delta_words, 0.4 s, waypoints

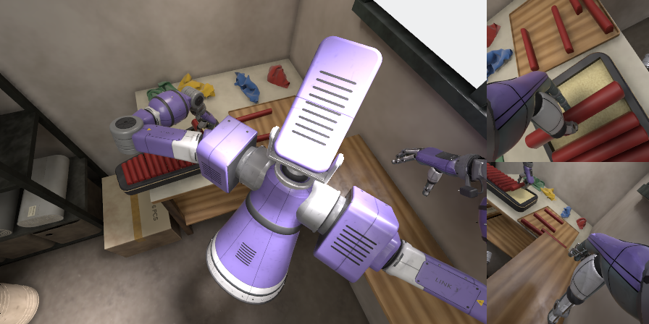R 500 634 325, 0 100 0, -43 0 90, 96, tips 15 -12 123, 21 106 124, 4 106 125, -13 107 122. L -182 885 668, -40 89 -22, -77 -45 -45, 11, tips 15 -28 125, 15 -64 126, 7 -44 63, -10 -42 56. Base. Camera 1006, 0 86 51, 100 0 0

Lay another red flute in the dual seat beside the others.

R right 0 L left 10 down 22 near 7 tipnear 1 cw 2 tipleft 1 close 11t500489497i501510497m500500500r500500500 B500500500
